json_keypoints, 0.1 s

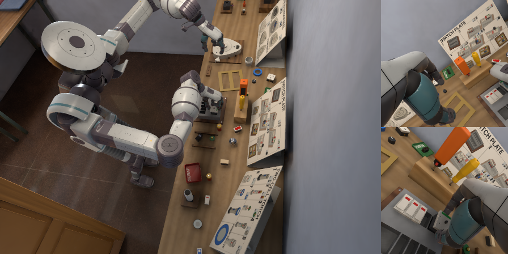R 657 150 90, 1 -15 -99, 100 0 1, 23, tips 22 28 153, 22 88 154, 9 55 79. L 637 349 346, 0 0 -100, -99 14 0, 41, tips 21 -16 153, 21 -100 154, 9 -54 93. Base. Camera 845 -699 1335, -21 48 -85, 97 20 -13
{"right": {"points": [656.3, 167.3, 208.9, 635.9, 149.6, 90.0, 678.6, 149.7, 90.3], "thumb": [21.5, 28.3, 152.9], "index": [22.3, 87.5, 153.8], "middle": [8.9, 55.3, 78.7]}, "left": {"points": [636.4, 349.4, 466.1, 606.4, 353.4, 346.1, 666.7, 344.7, 346.2], "thumb": [21.2, -16.0, 153.0], "index": [21.2, -100.5, 154.4], "middle": [8.8, -54.1, 92.9]}, "base": [0.0, 0.0, 0.000]}

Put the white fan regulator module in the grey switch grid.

{"right": {"points": [655.2, 167.2, 201.9, 642.6, 149.7, 83.1, 669.9, 149.8, 83.3], "thumb": [23.6, 50.3, 147.7], "index": [25.2, 67.1, 148.8], "middle": [8.9, 55.3, 78.6]}, "left": {"points": [636.4, 349.5, 466.2, 606.2, 353.5, 346.2, 666.9, 344.8, 346.3], "thumb": [21.0, -16.2, 153.0], "index": [21.5, -101.0, 154.0], "middle": [8.8, -54.2, 93.0]}}
